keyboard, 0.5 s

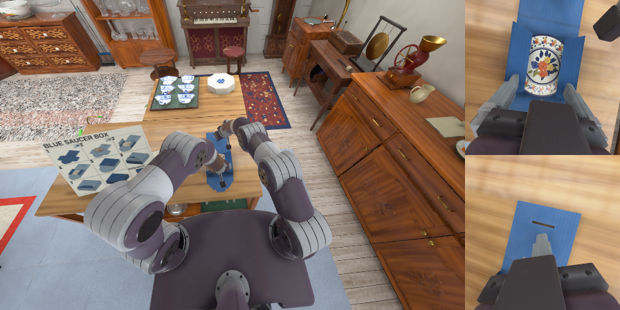R -82 763 638, -30 86 40, 86 7 51, 0. L -71 755 418, -4 90 44, 100 0 9, 94. Base. Camera 799, 0 83 55, 100 0 0

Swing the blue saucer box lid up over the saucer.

R> a9 f18 s5 i2 q5 l3
